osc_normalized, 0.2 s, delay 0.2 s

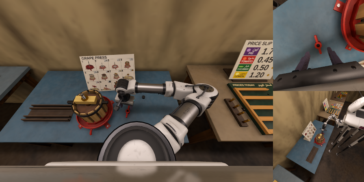R 540 71 861, -1 0 -100, 22 98 0, 58. Base. Head 0 54. Camera 243 0 1466, 58 0 -81, 0 -100 0

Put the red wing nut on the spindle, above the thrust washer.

[0.002, -0.003, -0.018, -0.001, 0.006, 0.006, -0.06, 0.000, 0.000, 0.000, 0.000, 0.000]
